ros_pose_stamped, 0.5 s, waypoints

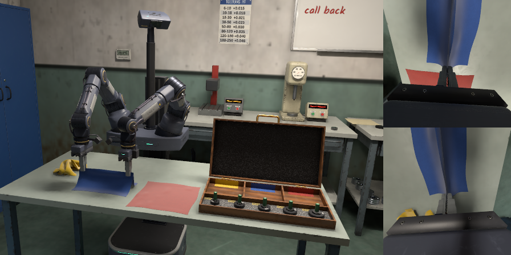R 600 -125 81, 0 1 -100, 100 -2 0, 2. L 602 97 81, 1 0 -100, -100 2 -1, 2. Base. Camera 1871 603 636, -96 -17 -24, -18 98 3
right_pose: {position: {x: 0.6004, y: -0.1246, z: 0.0808}, orientation: {x: -0.714, y: -0.700, z: -0.003, w: 0.001}}
right_gripper: {position: 0.0021}
left_pose: {position: {x: 0.6019, y: 0.0966, z: 0.0809}, orientation: {x: -0.700, y: 0.714, z: -0.001, w: 0.003}}
left_gripper: {position: 0.0021}
base: {forward: 0.0000, left: 0.0000, turn_left: 0.000}

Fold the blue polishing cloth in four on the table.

right_pose: {position: {x: 0.5529, y: -0.1196, z: 0.1356}, orientation: {x: -0.715, y: -0.699, z: 0.001, w: 0.003}}
right_gripper: {position: 0.0000}
left_pose: {position: {x: 0.5560, y: 0.0995, z: 0.1352}, orientation: {x: -0.701, y: 0.714, z: 0.003, w: 0.001}}
left_gripper: {position: 0.0000}
base: {forward: -0.0002, left: -0.0002, turn_left: 0.000}
